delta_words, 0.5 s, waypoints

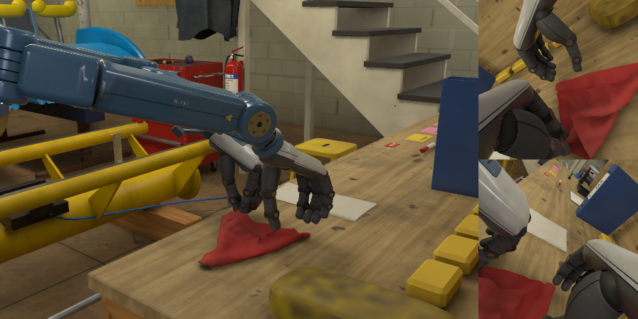R 108 422 1009, 1 100 2, 79 -2 61, 58, tips 21 27 177, 29 106 178, 6 106 178, -18 107 173, -39 110 155. L 7 450 1135, 2 100 -2, -92 2 40, 0, tips 19 -53 179, 28 -70 178, 6 -70 178, -17 -70 172, -39 -73 156. Camera 1345, 0 28 96, 100 1 0

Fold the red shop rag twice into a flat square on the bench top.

R left 4 down 32 away 10 open 1t500500500i500500500m500500500l500500500 L right 0t505463486i500515494m500507496r500500500l500500500
